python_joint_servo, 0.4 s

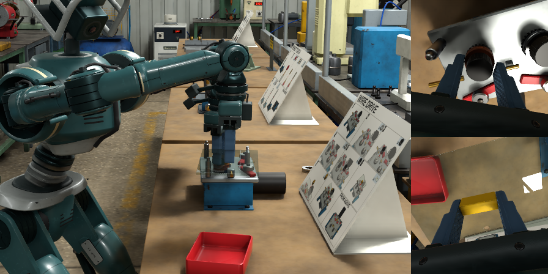R joints 105 29 -90 68 -80 102 -161, 558 -187 179, 0 0 -100, -36 93 0, 43. L joints 105 16 -96 89 -75 88 -110, 454 13 111, 0 0 -100, 4 100 0, 39. Torso joints 331. Base. Camera 1095 -1500 554, -40 89 -23, 91 41 1
right.servo_j([1.840, 0.499, -1.565, 1.179, -1.401, 1.786, -2.806])
right.gripper.move(0.043)
left.servo_j([1.835, 0.273, -1.679, 1.551, -1.313, 1.541, -1.920])
left.gripper.move(0.039)
torso.move(0.331)
base.move(0.000, 0.000, 0.000)

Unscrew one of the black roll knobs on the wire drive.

right.servo_j([1.840, 0.499, -1.565, 1.178, -1.400, 1.788, -2.806])
right.gripper.move(0.033)
left.servo_j([1.850, 0.272, -1.696, 1.552, -1.300, 1.527, -1.566])
left.gripper.move(0.000)
